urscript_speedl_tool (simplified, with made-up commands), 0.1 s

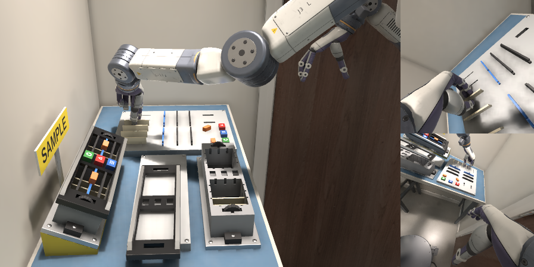R 360 332 1071, 9 98 -18, -97 13 20, 96, tips 15 -12 123, 21 106 124, 4 106 125, -13 107 122, -28 104 102. L -185 451 1019, -9 100 0, 6 0 -100, 11, tips 15 -33 125, 24 -59 126, 6 -60 125, -10 -40 66, -21 -39 60. Base. Camera 470, 0 44 90, 100 -1 0

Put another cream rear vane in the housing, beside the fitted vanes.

right: speedl(in_tool([0.000, 0.000, 0.000, 0.00, 0.00, 0.00]), a=5)
right: rq_move(0)
right: set_thumb([0.000, 0.000, 0.000])
right: set_index([0.000, 0.000, 0.000])
right: set_middle([0.000, 0.000, 0.000])
right: set_ring([0.000, 0.000, 0.000])
right: set_little([0.000, 0.000, 0.000])
left: speedl(in_tool([0.000, 0.000, 0.000, 0.00, 0.00, 0.00]), a=5)
left: rq_move(244)
left: set_thumb([0.001, -0.060, 0.000])
left: set_index([0.000, 0.059, 0.000])
left: set_middle([-0.001, 0.038, 0.010])
left: set_ring([0.000, 0.000, 0.000])
left: set_little([0.000, 0.000, 0.000])
set_base([0.000, 0.000, 0.00])
